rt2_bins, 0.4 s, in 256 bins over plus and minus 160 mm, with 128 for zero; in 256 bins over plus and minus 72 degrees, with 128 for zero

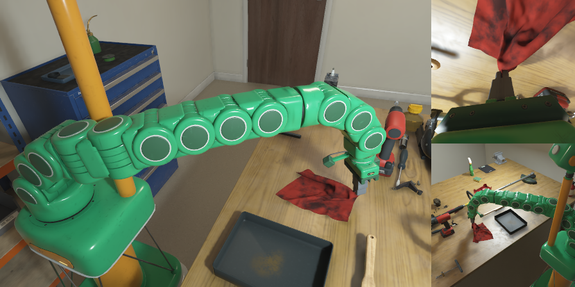R -341 785 824, -7 18 -98, -85 -53 -3, 2. Camera 376 672 1460, -73 -36 -58, -41 91 -6

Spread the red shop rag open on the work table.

0 128 134 100 129 131 119 243
